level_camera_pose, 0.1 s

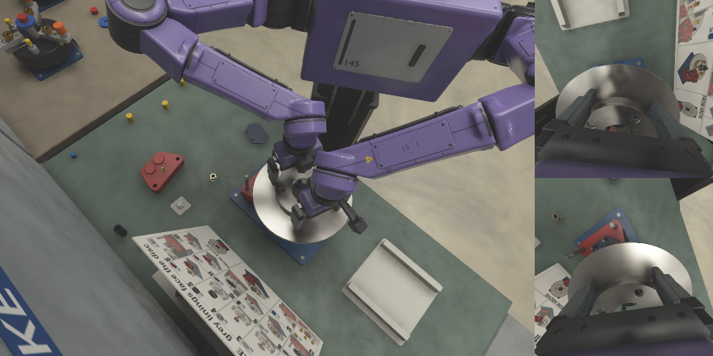R 93 705 364, 1 100 0, 91 -1 41, 94. L 144 703 255, 1 100 0, -90 1 -43, 94. Base. Camera 888, 4 90 44, 100 -5 0
R523676341501600500591499541094 L536676314501600500410501457094 B500500500

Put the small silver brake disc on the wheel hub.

R525675340501600496590500543094 L534675316499600502411500455094
